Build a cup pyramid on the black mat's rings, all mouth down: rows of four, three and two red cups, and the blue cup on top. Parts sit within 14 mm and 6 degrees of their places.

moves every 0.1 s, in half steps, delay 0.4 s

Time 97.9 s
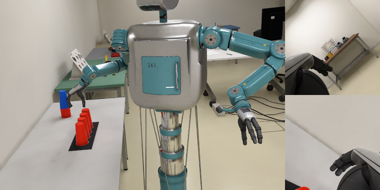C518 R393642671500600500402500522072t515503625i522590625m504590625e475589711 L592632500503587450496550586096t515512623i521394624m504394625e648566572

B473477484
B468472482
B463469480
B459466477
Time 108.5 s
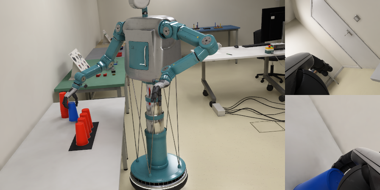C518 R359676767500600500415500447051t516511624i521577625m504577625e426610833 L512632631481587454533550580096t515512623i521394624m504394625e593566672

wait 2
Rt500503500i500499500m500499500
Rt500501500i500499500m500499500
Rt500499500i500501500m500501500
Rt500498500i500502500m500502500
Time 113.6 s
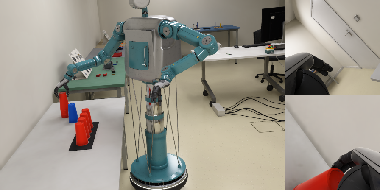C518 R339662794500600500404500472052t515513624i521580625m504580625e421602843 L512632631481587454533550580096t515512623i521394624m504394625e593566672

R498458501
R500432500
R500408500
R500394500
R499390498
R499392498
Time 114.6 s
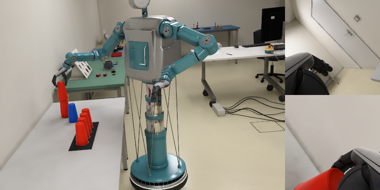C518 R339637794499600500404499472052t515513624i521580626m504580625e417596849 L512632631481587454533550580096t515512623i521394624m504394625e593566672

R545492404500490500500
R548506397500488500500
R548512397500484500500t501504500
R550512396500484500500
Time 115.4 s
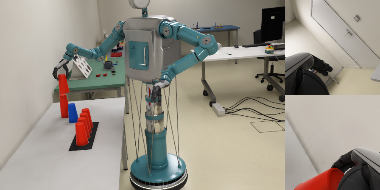C518 R351621768500600500408500460052t515513624i521580626m504580625e411596837 L512632631481587454533550580096t515512623i521394624m504394625e593567672

R548514397500482500500
R550514396498484501500e505502428
R550514396498484501500
R548514397498484501500
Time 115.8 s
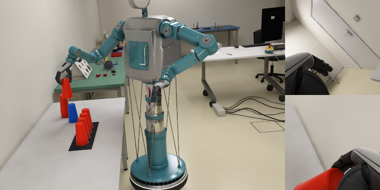C518 R361624746500600500414500449052t515513624i521580626m504580625e411599822 L512632631481587454533550580096t515512623i521394624m504394625e593567672

R549514399500484500500
R548514397500486500500
R550514396499488498500
R550514396498490501500
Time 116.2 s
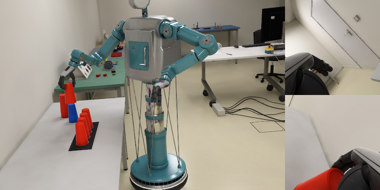C518 R371627725500600500421500439052t515513624i521580626m504580625e412600806 L512632631481587454533550580096t515512623i521394624m504394625e593567672

R548516402498492501500
R544520407498494501500
R536524425e526468437
R525526451e513474458
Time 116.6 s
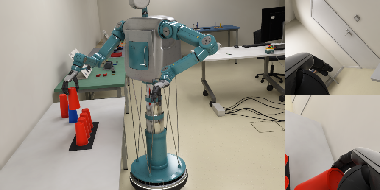C518 R382630703501600501427501431052t515513624i521580626m504580625e417598789 L512632631481587454533550580096t515512623i521394624m504394625e593567672

R510520476e504484482
R502510492
hold
hold
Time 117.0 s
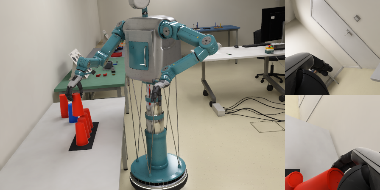C518 R391635684500600500431500428052t516513624i521580626m504580625e424592772 L512632631481587454533550580096t515512623i521394624m504394625e593567672

hold
R499516503e497500502
R499532503e495498503
R499532503e497500499
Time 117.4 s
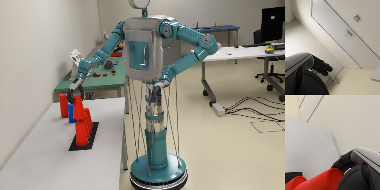C518 R392637680500600500431500428052t516513625i521580626m504580625e424590770 L512632631481587454533550580096t515512623i521394624m504394625e593567672

R500522500
R500512500
hold
hold
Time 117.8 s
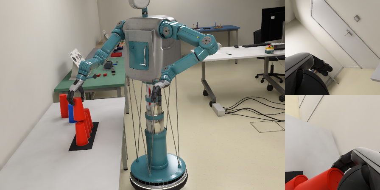C518 R392640681500600500431500428052t516513625i521580626m504580625e424590770 L512632631481587454533550580096t515512623i521394624m504394625e593566672

Rt500502500i500498500m500499500
Rt499500500i500499500m500499500
Rt500499500i500501500m500501500
Rt500498500i500502500m500502500
Rt500498500i500503500m500503500
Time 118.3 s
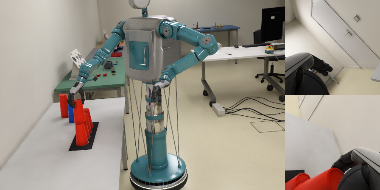C518 R392643681500600500430500428053t515512625i521580626m504580625e424590770 L512632631481587454533550580096t515512623i521394624m504394625e593566672

Rt500497500i500503500m500504500
Rt500492500i500508500m500509500
Rt500493500
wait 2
R500490500
R500472500
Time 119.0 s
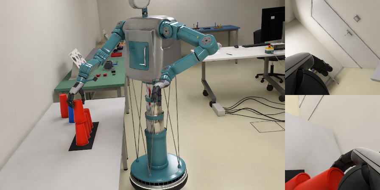C518 R392643681500600500430500428066t515506625i521587626m504587625e424590770 L512632631481587454533550580096t515512623i521394624m504394625e593566672

R500452500
R499434503
R492430518500504500500
R481440540500506500500
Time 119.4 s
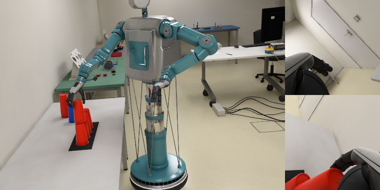C518 R392642681500600500430500428072t515503625i521590626m504590625e424590770 L512632631481587454533550580096t515512623i521394624m504394625e593566672

R468460566502508499500
R458478588502510499500
R453492600502512499500e460520584
R450504604502512499500
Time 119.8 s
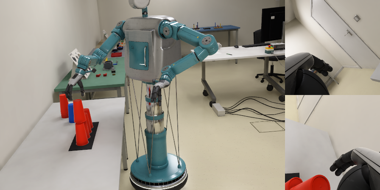C518 R391629683500600499429499429072t515503625i521590626m504590625e421588772 L512632631481587454533550580096t515512623i521394624m504394625e593566672

R450514604502514499500
R452522603502516499500
R451524601500516500500
R451526601500516500500
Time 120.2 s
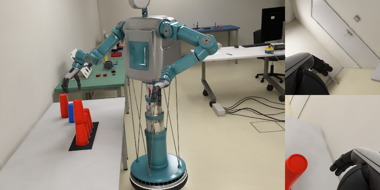C518 R382624702500600500424500435072t515503625i521590626m504590625e413592786 L512632631481587454533550580096t515512623i521394624m504394625e593566672

R451526601502516499500
R454528602502518499500
R453526600500518500500e498494582
R453526600500516500500
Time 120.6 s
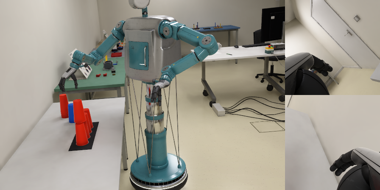C518 R372629723500600500417500443072t515503625i521590626m504590625e409596805 L512632631481587454533550580096t515512623i521394624m504394625e593566672

R451526601500516500500
R452528603500516500500
R451526601502514499500
R453526600502514499500
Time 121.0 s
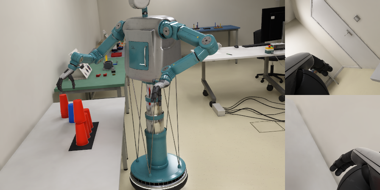C518 R362634744500600500411500454072t515503625i521590626m504590625e408597822 L512632631481587454533550580096t515512623i521394624m504394625e593566672

R453526600501512502500
R454528602501510502500
R454530597500508500500
R458534588500506500500e504476539
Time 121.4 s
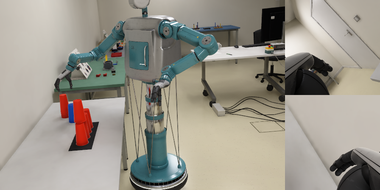C518 R352640766501600500407501464072t515503625i521590626m504590625e410594838 L512632631481587454533550580096t515512623i521394624m504394625e593566672

R468538569500504500500
R481536543
R491526521
R497514506
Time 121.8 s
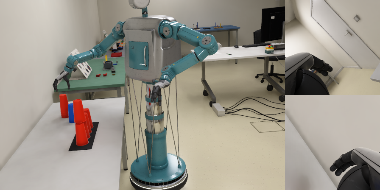C518 R342646786500600500404500471072t515503625i521590626m504590625e411589849 L512632631481587454533550580096t515512623i521394624m504394625e593566672

hold
hold
hold
hold
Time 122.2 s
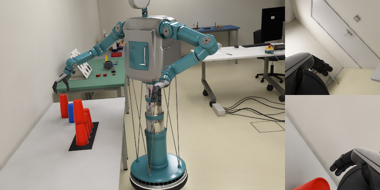C518 R339652795501600500404501472072t515503625i521590626m504590625e412588852 L512632631481587454533550580096t515512623i521394624m504394625e593566672

R499512498t500502500i500498500m500497500
R499528498t500504500i500496500m500495500
R501548497t500504500m500495500
R502558499501500502500t500504500i500496500m500495500
R500550500t500504500i500496500m500495500
R500536500t500504500i500496500m500495500
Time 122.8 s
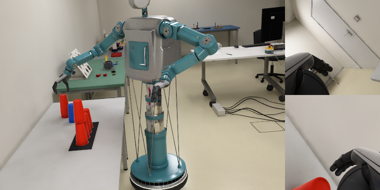C518 R339653795500600500404500472071t515503625i521590626m504590625e412589852 L512632631481587454533550580096t515512623i521394624m504394625e593566672

R500518500t500504500i500496500m500495500
Rt500504500i500495500m500495500
Rt500504500i500495500m500495500
R500500500t500499500i500495500m499500500
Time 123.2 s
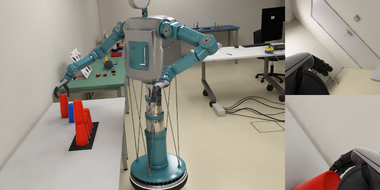C518 R339664794500600501404500472060t515508625i521584626m504583625e414594848 L512632631481587454533550580096t515512623i521394624m504394625e593567672

Rt500502500i500499500m500499500
Rt500505499i500498499
Rm500498499
Rt500506500i500497500
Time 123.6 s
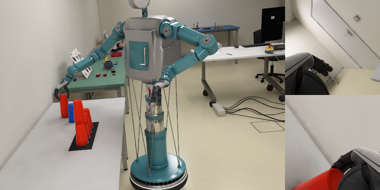C518 R338666794500600500404500472052t516511625i521579626m504578626e414595847 L512632631481587454533550580096t515512623i521394624m504394625e593566672

Rm500497499
R500494500
R500482500
R500460500
R500436500
R500416500
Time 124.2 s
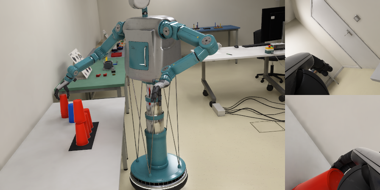C518 R339666794500600501404500472052t515512624i521579626m504578625e414595847 L512632631481587454533550580096t515512623i521394624m504394625e593566672

R500400500
R498392501
R500392500
R505404493499498498500e483450519
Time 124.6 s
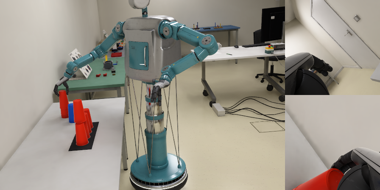C518 R339656794499600500404500472051t515512625i521578626m504578625e413591850 L512632631481587454533550580096t515512623i521394624m504394625e593566672

R510422481499496498500
R521444460500492500500
R535464436500490500500
R548484418500488500500
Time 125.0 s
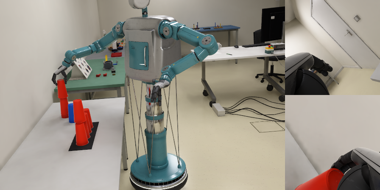C518 R339634794499600500404499472051t515512625i521578626m504578625e410582856 L512632631481587454533550580096t515512623i521394624m504394625e593566672

R552498409500486500500
R554508405499482498500
R553512403499482498500
R554512405500480500500
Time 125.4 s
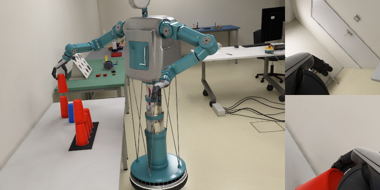C518 R344623784499600500406499466051t515512625i521578626m504578625e408578855 L512632631481587454533550580096t515512623i521394624m504394625e593567672

R556512404500480500500
R556512404500480500500
R554512405498480501500
R554512405497482499500
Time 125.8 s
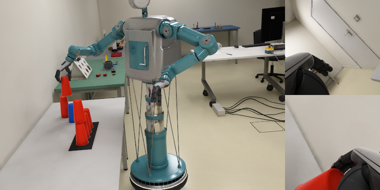C518 R356625764500600500411500455051t515512625i521578626m504578625e406586844 L512632631481587454533550580096t515512623i521394624m504394625e593567672

R554512405499482498500
R554512405500482500500
R554512405500484500500e508510424
R554512405500486500500
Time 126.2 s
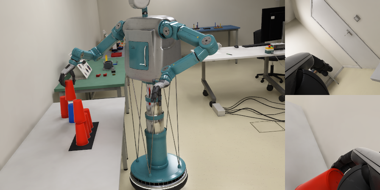C518 R367628744500600500418500442051t515512625i521578626m504578625e406593830 L512632631481587454533550580096t515512623i521394624m504394625e593567672

R554512405498486501500
R554514408498490501500
R549518415500494500500
R540520432
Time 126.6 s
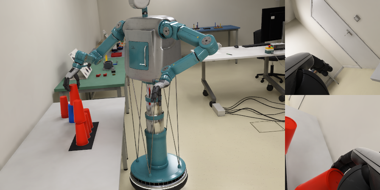C518 R379630724500600500426500433051t515512625i521578626m504578625e408597814 L512632631481587454533550580096t515512623i521394624m504394625e593567672

R527524458
R513520479
hold
hold
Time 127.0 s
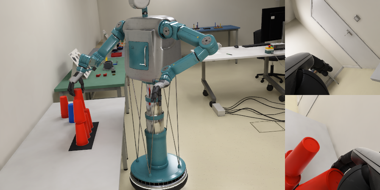C518 R390634706500600500430501428051t515512625i521578626m504578625e413598797 L512632631481587454533550580096t515512623i521394624m504394625e593567672

hold
R501510497
R502520495
R501524493
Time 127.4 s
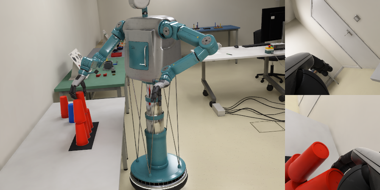C518 R392637701500600500430500428051t515512625i521578626m504578625e416598791 L512632631481587454533550580096t515512623i521394624m504394625e593567672

R502522495
R501520497
R500514500
R500508500
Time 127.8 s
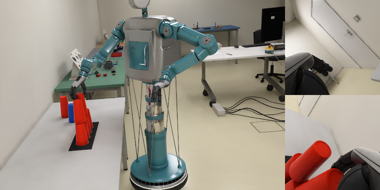C518 R392640701500600500430500428051t515512625i521578626m504578625e417599791 L512632631481587454533550580096t515512623i521394624m504394625e593566672

hold
hold
hold
Rt500503500i500498500m500499500
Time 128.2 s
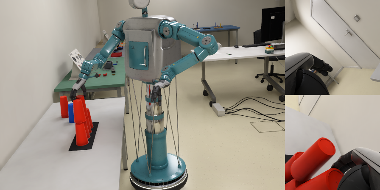C518 R392643700500600500430500428051t515512625i521578626m504578625e418600790 L512632631481587454533550580096t515512623i521394624m504394625e593566672

Rt500499500i500499500m500499500
Ri500501500m500501500
Rt500498500i500502500m500502500
Rt500498500i500503500m500503500
Rt500497500i500503500m500503500
Rt500492500i500510500m500510500
Rt500494500
Rt500497500m500507500
hold
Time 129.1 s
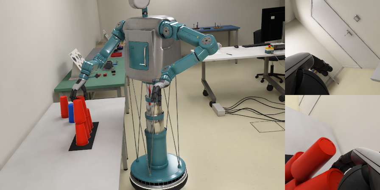C518 R392643700500600500430500428057t515509625i521581626m504580625e418600790 L512632631481587454533550580096t515512623i521394624m504394625e593566672

R500490500
R500474500
R498452501
R497434504e479480500
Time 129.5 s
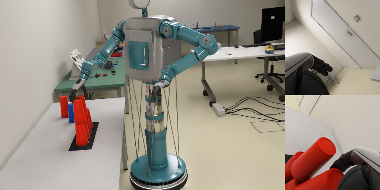C518 R392643700500600500430500428072t515503625i521590626m504590625e418600791 L512632631481587454533550580096t515512623i521394624m504394625e593566672

R491430517500502500500e474478508
R481440536500506500500e474486524
R466458558500508500500e474494544
R456476580500510500500e475498565
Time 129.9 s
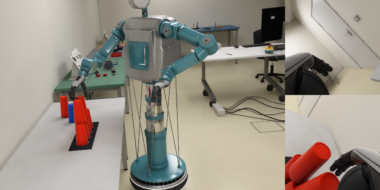C518 R392636700500600500430500428072t515503625i521590626m504590625e417599790 L512632631481587454533550580096t515512623i521394624m504394625e593566672

R446490592500514500500e477500577
R445504598502516499500
R444514596502516499500
R446524595500516500500
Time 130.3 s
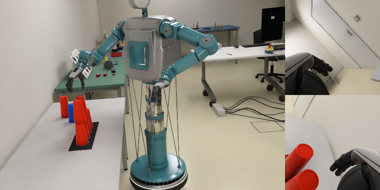C518 R387625709500600499427499431072t515503625i521590626m504590625e411596796 L512632631481587454533550580096t515512623i521394624m504394625e593567672

R447530594500518500500
R449534593500518500500
R448536591502518499500
R448536591502518499500
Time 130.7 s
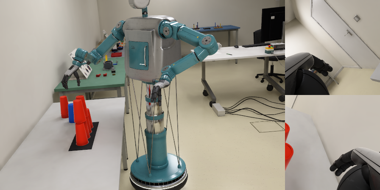C518 R376626730500600500420500440072t515503625i521590626m504590625e408596813 L512632631481587454533550580096t515512623i521394624m504394625e593566672

R446536592500518500500
R447536594500518500500e507482565
R447536594500518500500e506478559
R449536593500516500500
